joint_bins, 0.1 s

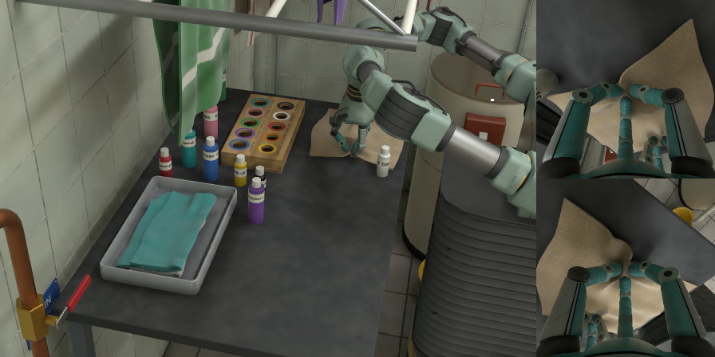R joints 103 38 -88 99 -120 121 20, 498 -191 14, 1 0 -100, -100 -1 -1, 11, tips 0 -15 144, 11 6 143, -11 6 143. L joints 114 5 -105 81 -95 98 42, 499 -37 14, 1 0 -100, 100 1 1, 11, tips 0 15 144, 12 -6 143, -11 -6 143. Torso joints 54. Base. Camera 341 1556 1027, 19 -80 -57, -97 -25 3

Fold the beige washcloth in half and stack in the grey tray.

128 128 128 127 128 128 128 60 128 126 128 130 129 128 126 129 128 128 128 128 128 128 128 128 60 128 130 128 130 127 128 126 127 128 128 128 128 128
